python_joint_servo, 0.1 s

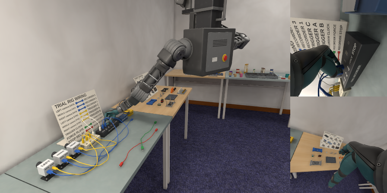R joints 113 89 -75 130 -89 91 -140, 400 -352 622, 0 0 -100, 100 0 0, 96, tips 15 -12 123, 21 106 124, 4 106 125, -13 107 122. L joints 26 31 -47 57 -21 -78 50, 513 511 62, -35 72 -60, -89 -46 -4, 1, tips 14 -38 122, 15 -62 125, 7 -45 62, -10 -43 56. Torso joints 565. Base. Camera -695 1004 681, 77 -56 -30, -60 -80 -4
right.servo_j([1.969, 1.556, -1.305, 2.263, -1.562, 1.587, -2.435])
right.gripper.move(0.096)
right.move_thumb(0.015, -0.012, 0.123)
right.move_index(0.021, 0.106, 0.124)
right.move_middle(0.004, 0.106, 0.125)
right.move_ring(-0.013, 0.107, 0.122)
left.servo_j([0.446, 0.533, -0.812, 0.997, -0.359, -1.356, 0.877])
left.gripper.move(0.001)
left.move_thumb(0.014, -0.038, 0.122)
left.move_index(0.015, -0.062, 0.125)
left.move_middle(0.007, -0.045, 0.062)
left.move_ring(-0.010, -0.043, 0.056)
torso.move(0.565)
base.move(0.000, 0.000, 0.000)

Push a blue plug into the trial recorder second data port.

right.servo_j([1.970, 1.556, -1.304, 2.263, -1.560, 1.589, -2.436])
left.servo_j([0.447, 0.533, -0.811, 0.993, -0.353, -1.353, 0.873])
left.gripper.move(0.000)
left.move_thumb(0.016, -0.047, 0.118)
left.move_index(0.017, -0.050, 0.121)
left.move_middle(0.006, -0.045, 0.062)
